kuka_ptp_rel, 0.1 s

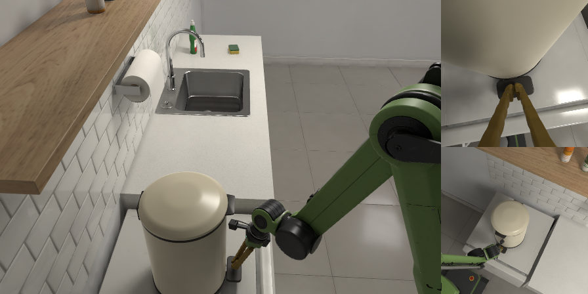R joints 38 27 159 13 74 -40, 524 -300 74, 34 0 -94, 0 -100 0, 0. Torso joints 330. Camera 536 371 1097, 5 -78 -63, -100 -6 0

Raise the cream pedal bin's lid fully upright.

PTP_REL {A1 0.96, A2 -1.38, A3 -0.30, A4 2.33, A5 -1.63, A6 -1.58}
